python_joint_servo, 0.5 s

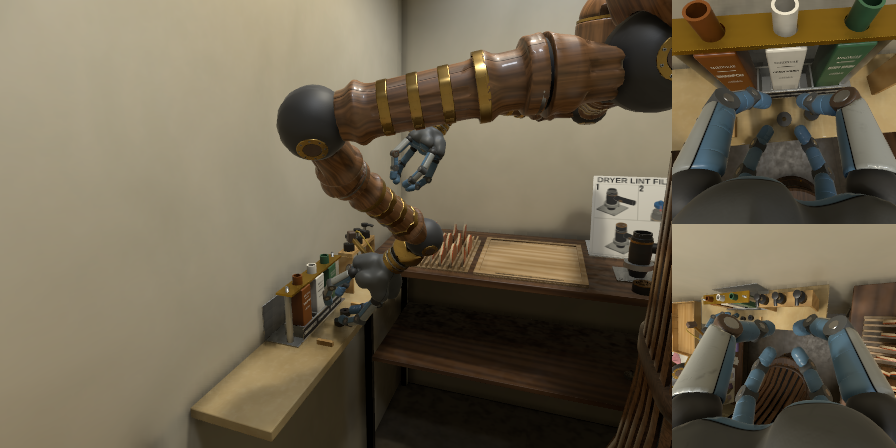R joints 94 79 -92 128 -93 57 -11, 589 -373 300, 46 42 -79, -58 -53 -62, 42, tips 0 -31 178, 31 0 179, 0 31 179, -31 0 179. L joints 16 85 -135 118 -164 77 83, 627 11 60, 72 -5 -69, 43 -74 51, 56, tips 0 38 179, 38 0 179, 0 -38 179, -37 0 179. Torso joints 453. Base. Camera 201 961 552, 40 -88 -27, -91 -41 -4
right.servo_j([1.643, 1.381, -1.605, 2.233, -1.632, 1.003, -0.183])
right.gripper.move(0.042)
right.move_thumb(0.000, -0.031, 0.178)
right.move_index(0.031, 0.000, 0.179)
right.move_middle(0.000, 0.031, 0.179)
right.move_ring(-0.031, 0.000, 0.179)
left.servo_j([0.286, 1.492, -2.358, 2.055, -2.864, 1.351, 1.451])
left.gripper.move(0.056)
left.move_thumb(0.000, 0.038, 0.179)
left.move_index(0.038, 0.000, 0.179)
left.move_middle(0.000, -0.038, 0.179)
left.move_ring(-0.037, 0.000, 0.179)
torso.move(0.453)
base.move(0.000, 0.000, 0.000)

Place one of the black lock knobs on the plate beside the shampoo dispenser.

right.servo_j([1.644, 1.379, -1.608, 2.233, -1.634, 1.001, -0.184])
right.gripper.move(0.043)
right.move_middle(0.000, 0.032, 0.179)
left.servo_j([0.245, 1.490, -2.396, 1.964, -2.865, 1.278, 1.482])
torso.move(0.455)
